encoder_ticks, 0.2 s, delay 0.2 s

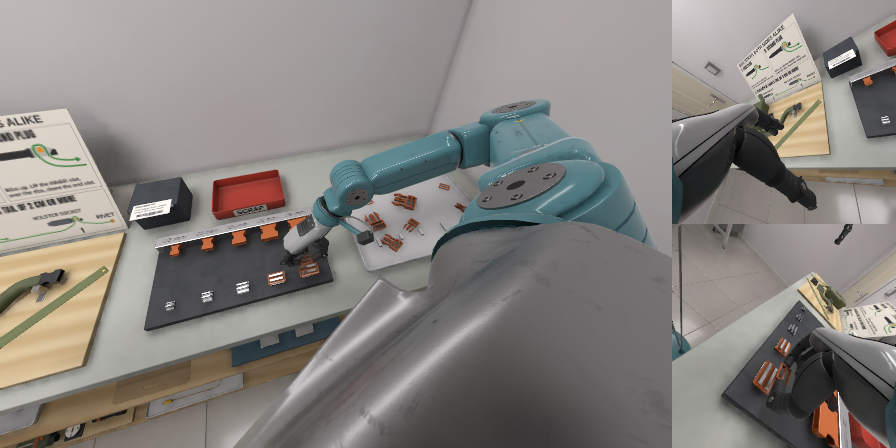R joints 45 76 -67 132 65 -41 -2, 344 -220 43, 0 0 -100, 53 85 0, 12, tips 18 28 107, 18 65 108, 6 45 64. L joints 52 36 -24 129 41 -115 44, 462 226 227, 0 0 -100, -100 0 0, 96, tips 15 12 123, 21 -106 124, 4 -106 125. Torso joints 330. Base. Head -49 52. Camera 110 -57 530, 41 -47 -78, -75 -66 0
2562,2909,1285,3546,2784,1579,2022,12,18,28,107,18,65,108,6,45,64,2636,2458,1774,3516,2511,739,2546,96,15,12,123,21,-106,124,4,-106,125,330,0,0,2048,1494,2634

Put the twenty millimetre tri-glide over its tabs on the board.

2605,2703,1293,3481,2690,1448,2126,0,17,30,105,19,61,107,6,45,64,2635,2458,1775,3516,2512,739,2545,96,15,12,123,21,-106,124,4,-106,125,330,0,0,2048,1494,2634
